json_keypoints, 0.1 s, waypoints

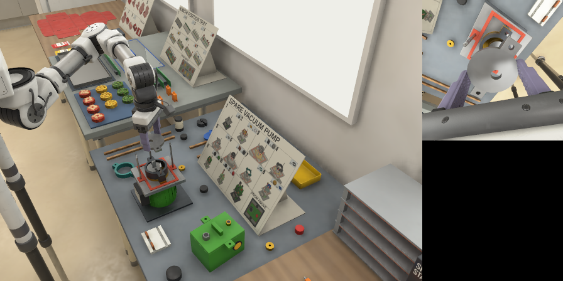R 567 -180 258, 1 0 -100, -71 -71 0, 73. Base. Camera 300 -1105 953, 37 71 -60, 88 -48 -3
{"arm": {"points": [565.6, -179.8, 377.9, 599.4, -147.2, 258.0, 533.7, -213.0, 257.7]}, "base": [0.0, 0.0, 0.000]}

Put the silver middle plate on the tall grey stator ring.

{"arm": {"points": [563.8, -184.7, 367.7, 594.1, -155.7, 247.8, 535.4, -214.4, 247.5]}, "base": [-0.6, 0.6, 0.000]}
